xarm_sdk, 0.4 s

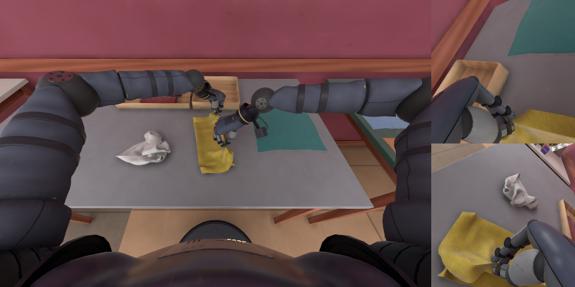R 453 -33 64, 0 2 -100, 0 100 2, 0, tips 15 38 125, 25 49 125, 7 52 126, -10 42 56, -22 42 51. L 636 -10 63, 0 0 -100, -74 67 0, 0, tips 16 -36 125, 24 -48 125, 6 -48 124, -11 -43 56, -22 -42 51. Base. Head 0 54. Camera 123 0 526, 58 0 -81, 0 -100 0
right.set_servo_cartesian([453.3, -32.8, 64.3, 178.9, -0.3, 179.9])
right.set_gripper_position(0)
right.move_thumb(15.2, 38.1, 125.5)
right.move_index(25.1, 49.2, 125.3)
right.move_middle(7.3, 51.8, 126.0)
right.move_ring(-10.2, 41.9, 56.1)
right.move_little(-21.9, 41.8, 51.2)
left.set_servo_cartesian([636.3, -9.9, 63.0, -179.9, -0.3, -131.9])
left.set_gripper_position(0)
left.move_thumb(15.9, -36.0, 124.8)
left.move_index(24.4, -48.0, 125.0)
left.move_middle(6.1, -47.7, 124.5)
left.move_ring(-10.5, -43.0, 55.9)
left.move_little(-22.0, -41.8, 51.0)
base.move(0.0, 0.0, 0.0)
head.move(0.0, 54.4)

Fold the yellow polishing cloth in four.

right.set_servo_cartesian([450.3, -19.1, 76.2, 175.7, -0.2, 182.2])
right.move_thumb(16.4, 53.1, 120.7)
right.move_index(22.2, 41.9, 122.3)
right.move_middle(6.1, 45.9, 122.8)
right.move_ring(-10.8, 43.6, 55.4)
right.move_little(-21.3, 41.0, 51.4)
left.set_servo_cartesian([633.2, 7.3, 74.5, -179.4, -0.4, -130.5])
left.move_thumb(15.8, -49.0, 120.4)
left.move_index(22.3, -42.6, 123.0)
left.move_middle(5.7, -43.6, 122.3)
left.move_ring(-10.7, -43.3, 55.7)
left.move_little(-21.5, -41.8, 51.0)
base.move(-0.1, 0.0, 0.0)
